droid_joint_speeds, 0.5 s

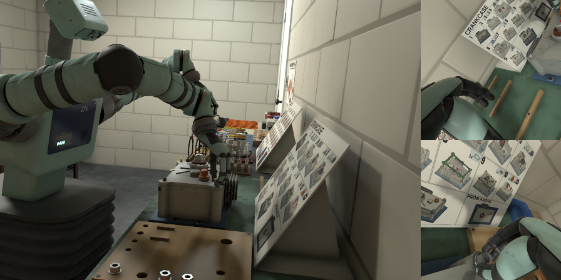R joints 118 29 -94 90 119 -116 164, 529 -10 982, 0 0 -100, 74 -68 0, 14, tips 12 26 104, 18 54 105, 3 52 105. L joints -32 93 71 129 125 -90 53, 364 361 1093, 1 0 -100, -98 19 -1, 66, tips 13 0 105, 20 -79 106, 5 -78 105. Torso joints 203. Camera 742 -872 1241, -26 95 -18, 96 28 6

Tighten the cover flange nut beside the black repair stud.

[-0.58, 0.48, 0.61, 0.55, -1.00, 0.72, -1.86, 0.67, -0.001, -0.012, 0.001, 0.000, 0.011, 0.000, 0.000, 0.014, 0.001, 0.00, 0.00, 0.00, 0.00, 0.00, 0.00, 0.00, 0.18, 0.000, 0.000, 0.000, 0.000, 0.000, 0.000, 0.000, 0.000, 0.000, 0.000]
